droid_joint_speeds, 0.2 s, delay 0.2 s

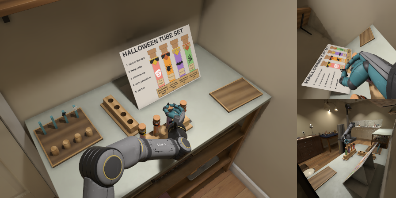R joints 31 51 -47 97 -36 -60 159, 418 -498 210, 100 1 0, 1 -94 -33, 3, tips 15 26 90, 15 48 91, 5 37 58. Torso joints 593. Base. Camera -68 -58 960, 55 -39 -74, -58 -82 0

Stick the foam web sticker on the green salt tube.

[0.33, 0.35, 0.10, -0.41, 0.03, -0.08, 0.03, 1.00, 0.000, 0.000, 0.000, 0.000, 0.000, 0.000, 0.000, 0.000, 0.000, 0.000, 0.000, 0.000, 0.00]
